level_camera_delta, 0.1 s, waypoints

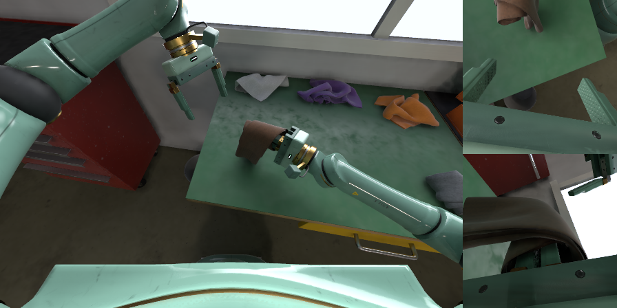R 82 374 313, -80 1 60, 6 -99 10, 5. L -63 298 352, 31 91 -28, -68 1 -73, 109. Base. Head 0 57. Camera 1281, 0 84 54, 100 0 0

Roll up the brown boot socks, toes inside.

R501500500500500500495 L510505495511497498500 B500500500 E501500
